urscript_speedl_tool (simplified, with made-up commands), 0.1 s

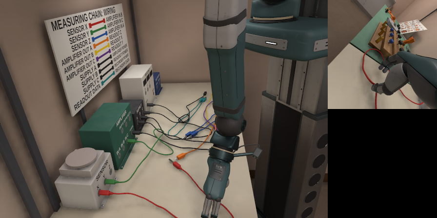R 82 541 474, -13 99 6, -45 -1 -89, 46, tips 15 16 124, 24 76 125, 6 78 125. Base. Camera 567, -4 44 90, 100 9 0

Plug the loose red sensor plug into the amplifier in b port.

speedl(in_tool([0.000, 0.000, 0.000, 0.00, 0.00, 0.00]), a=5)
rq_move(131)
set_thumb([0.000, 0.000, 0.000])
set_index([0.001, -0.011, 0.003])
set_middle([0.000, 0.000, 0.000])
set_base([0.000, 0.000, 0.00])
